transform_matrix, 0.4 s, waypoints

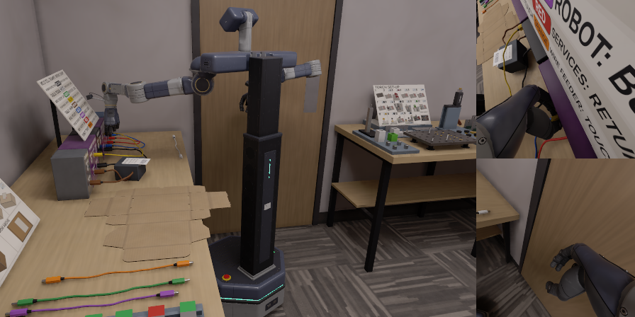R 377 -331 172, 2 21 -98, 100 -9 0, 29, tips 15 25 125, 23 69 126, 7 68 125, -10 40 66, -21 40 59. L 550 495 124, 42 -10 -90, 83 -36 42, 9, tips 13 -33 124, 24 -57 125, 7 -58 125, -10 -43 56, -22 -42 51. Base. Camera -1274 1183 667, 70 -62 -35, -66 -75 2
right matrix: 0.089 0.996 0.021 0.377 0.974 -0.091 0.209 -0.331 0.210 0.002 -0.978 0.172; gripper: 0.029; thumb: 0.015 0.025 0.125; index: 0.023 0.069 0.126; middle: 0.007 0.068 0.125; ring: -0.010 0.040 0.066; little: -0.021 0.040 0.059
left matrix: 0.367 0.832 0.416 0.550 0.927 -0.361 -0.097 0.495 0.070 0.421 -0.904 0.124; gripper: 0.009; thumb: 0.013 -0.033 0.124; index: 0.024 -0.057 0.125; middle: 0.007 -0.058 0.125; ring: -0.010 -0.043 0.056; little: -0.022 -0.042 0.051
base: 0.000 0.000 0.000

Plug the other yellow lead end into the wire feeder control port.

right matrix: 0.092 0.996 0.018 0.378 0.974 -0.094 0.207 -0.330 0.208 -0.001 -0.978 0.172; index: 0.023 0.068 0.126; ring: -0.010 0.040 0.065; little: -0.022 0.040 0.058
left matrix: 0.365 0.828 0.425 0.557 0.928 -0.363 -0.089 0.503 0.081 0.427 -0.901 0.125; gripper: 0.000; thumb: 0.018 -0.064 0.110; index: 0.021 -0.041 0.118; middle: 0.005 -0.043 0.118; little: -0.021 -0.041 0.051
